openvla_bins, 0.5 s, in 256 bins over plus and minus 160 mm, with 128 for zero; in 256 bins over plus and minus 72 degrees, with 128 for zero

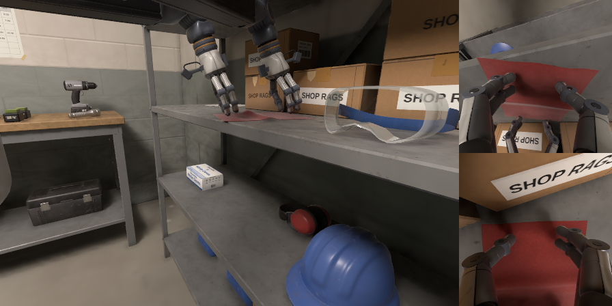R 166 -136 659, 36 89 28, 23 21 -95, 64, tips 0 -41 146, 12 40 146, -12 39 146. L -7 -124 621, 34 90 27, -23 -20 95, 63, tips 0 41 145, 12 -40 147, -12 -40 147. Camera 1018, -1 -97 -26

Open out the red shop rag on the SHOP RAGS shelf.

128 136 130 128 128 128 131 128 128 128 128 128 128 128 128 128 128 136 130 128 128 128 130 128 128 128 128 128 128 128 128 128
